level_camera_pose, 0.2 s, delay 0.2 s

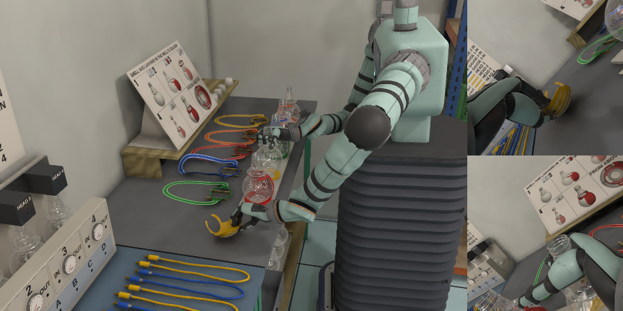R 49 645 1300, -60 14 -79, -80 1 61, 23, tips 13 -9 104, 17 29 62, 5 25 64. L -19 752 1009, -48 87 15, 82 50 -27, 0, tips 13 -35 104, 20 -42 105, 8 -44 105. Base. Camera 1596, -2 47 88, 100 5 0
R512661575440514421420501561023t500500500i500500500m500500500 L495688502452587515582550473000t500500500i500500500m500500500 B500500500

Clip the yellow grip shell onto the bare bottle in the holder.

R512652575440514421420501561024i500502496m500501495 L496678503450583523581555478000t504478490i496513493m497510495
